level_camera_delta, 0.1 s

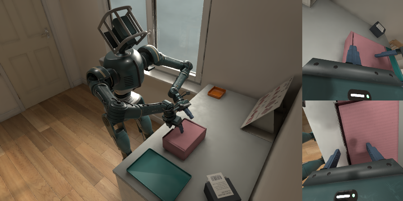R 118 833 848, 28 95 14, 75 -12 -65, 80. L 226 812 928, 51 43 -74, -70 -28 -65, 0. Base. Camera 920, -2 59 81, 100 4 0

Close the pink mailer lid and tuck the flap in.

R501485498501500501499 L502495487518527495500 B500500500
